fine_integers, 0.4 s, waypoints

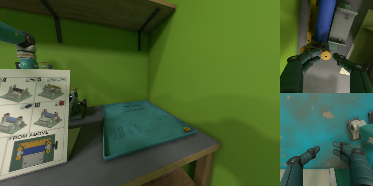R -83 -336 347, 0 0 -100, 34 94 0, 33, tips 0 -26 146, 12 24 147, -12 24 147. L 113 775 973, 0 0 -100, -18 -98 0, 33, tips 0 25 145, 12 -24 146, -12 -25 147. Base. Head 46 11. Camera 170 67 1047, 68 70 -19, 72 -70 0
-8282,-33648,34657,5453,30928,-1,3273,0,-2553,14559,1152,2430,14659,-1151,2430,14659,11293,77533,97279,31277,-2861,12,3260,0,2503,14506,1152,-2445,14620,-1151,-2488,14659,0,0,0,8012,1921

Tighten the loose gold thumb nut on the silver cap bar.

-8293,-33642,34668,5453,30927,-1,3319,0,-2580,14566,1151,2447,14706,-1151,2447,14706,11421,77550,97374,29493,10803,24,3268,0,2515,14503,1152,-2458,14614,-1152,-2478,14687,3,-2,-2,8012,1907
